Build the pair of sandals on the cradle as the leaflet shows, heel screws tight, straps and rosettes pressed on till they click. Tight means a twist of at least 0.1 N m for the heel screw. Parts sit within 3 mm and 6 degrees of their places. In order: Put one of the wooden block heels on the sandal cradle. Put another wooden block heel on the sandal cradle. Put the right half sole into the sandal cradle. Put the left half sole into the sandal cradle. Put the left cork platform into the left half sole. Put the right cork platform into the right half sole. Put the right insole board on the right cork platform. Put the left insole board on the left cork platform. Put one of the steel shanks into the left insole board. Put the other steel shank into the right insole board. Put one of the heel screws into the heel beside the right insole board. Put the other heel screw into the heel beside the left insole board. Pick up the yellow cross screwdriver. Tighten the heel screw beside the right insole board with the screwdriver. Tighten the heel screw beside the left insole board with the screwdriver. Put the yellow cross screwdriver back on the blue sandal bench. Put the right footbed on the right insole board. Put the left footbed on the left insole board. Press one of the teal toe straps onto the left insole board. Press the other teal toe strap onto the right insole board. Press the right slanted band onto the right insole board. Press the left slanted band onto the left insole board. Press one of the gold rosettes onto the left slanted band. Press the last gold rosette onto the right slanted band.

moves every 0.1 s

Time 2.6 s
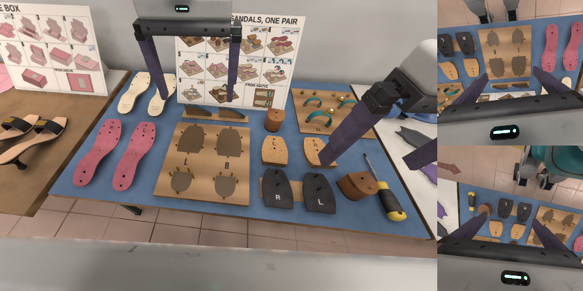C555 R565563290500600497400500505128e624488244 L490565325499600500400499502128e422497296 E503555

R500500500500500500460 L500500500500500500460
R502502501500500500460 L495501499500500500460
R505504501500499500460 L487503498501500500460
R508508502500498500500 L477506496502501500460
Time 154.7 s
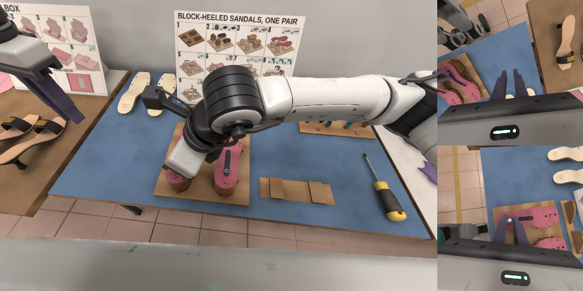C555 R477594302453586519538501593017e580545303 L415578321499600500404499528019e374522263 E503555

Re495525497
Re492536494
Re489539491
Re487538489
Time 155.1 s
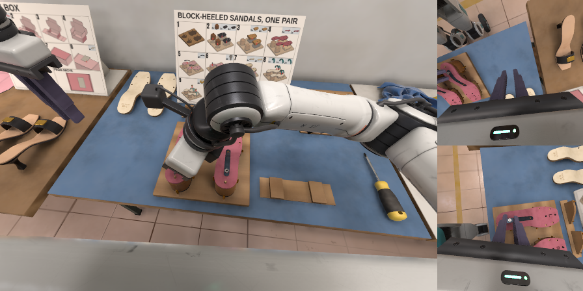C555 R477594302452586519537501593017e577559301 L415578321499600500404499528019e374521263 E503555

Re485537488
Re482536486
Re480534484
Re479531483
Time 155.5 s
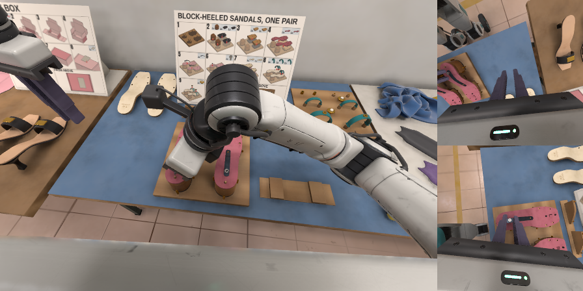C555 R477594302452586518537501593017e570575295 L415578321499600500404499528019e374522263 E503555

Re478529482
R500497500500500500540e481520487
R500490500e491500500
R503483501501501500500e503482512
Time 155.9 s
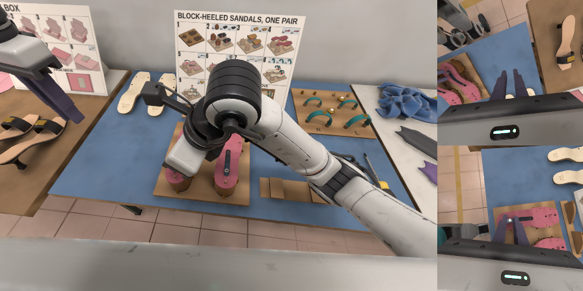C555 R477592302452586518537501593017e563582290 L415578321499600500404499528019e374522263 E503555

R511479506502503501500e517474517
R521482511502506502500e528478512
R533491517503508503500
R540499521504509504500
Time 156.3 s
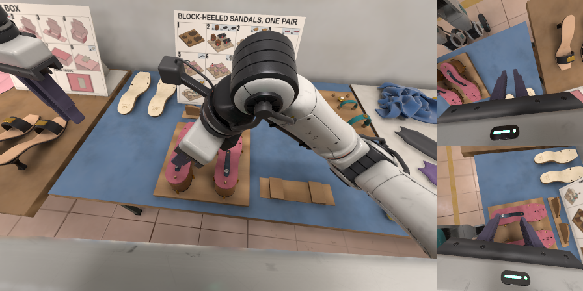C555 R486585307452584525545499589057e574575294 L415578321499600500404499528019e374522263 E503555

R542503522504510505500
R542502522504511505500
R542502522504511504500
R543502523505510504500
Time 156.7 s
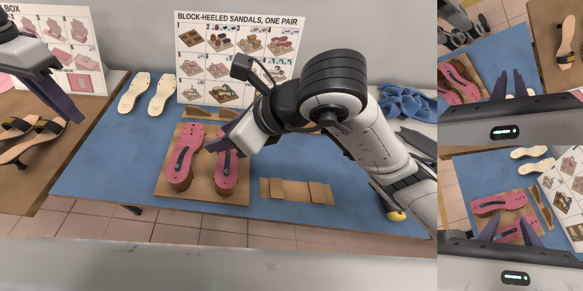C555 R504586317451578538559498581057e594578286 L415578321499600500404499528019e374522263 E503555

R543503523505510504500
R543503523504511504500
R543503522504511504500e531504467
R543503522505511504500
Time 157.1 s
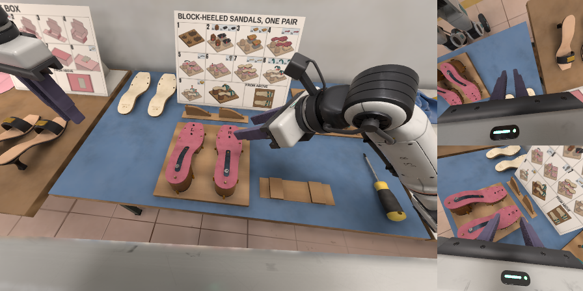C555 R522588327453572551571497571057e610580272 L415578321499600500404499528019e374522263 E503555

R543503523505510504500
R544503523505510504500
R544503522505511504500
R544503521505511504500
